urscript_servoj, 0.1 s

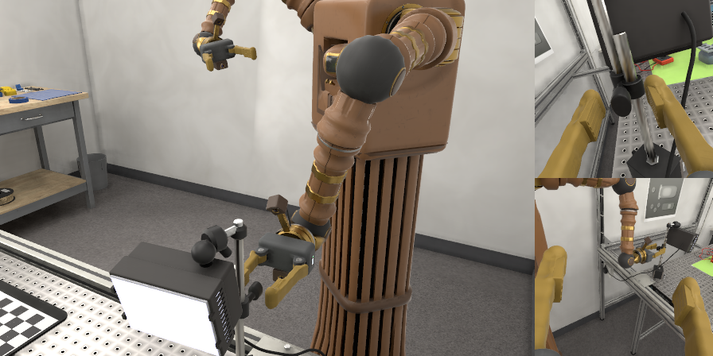R joints 138 30 15 116 -125 66 -135, 383 -75 433, -17 98 -9, 97 15 -19, 100. L joints 91 43 19 101 5 102 162, 472 521 181, 67 75 0, 75 -67 0, 40. Torso joints 625. Camera 588 1016 543, -24 -90 -36, -96 26 0
servoj([2.4016, 0.5284, 0.2591, 2.0279, -2.1859, 1.1460, -2.3537]) # right
rq_move(0) # right
servoj([1.5867, 0.7529, 0.3278, 1.7541, 0.0874, 1.7789, 2.8352]) # left
rq_move(154) # left
set_torso([0.625])

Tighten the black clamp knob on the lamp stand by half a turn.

servoj([1.5875, 0.7528, 0.3269, 1.7551, 0.0864, 1.7781, 2.8356]) # left
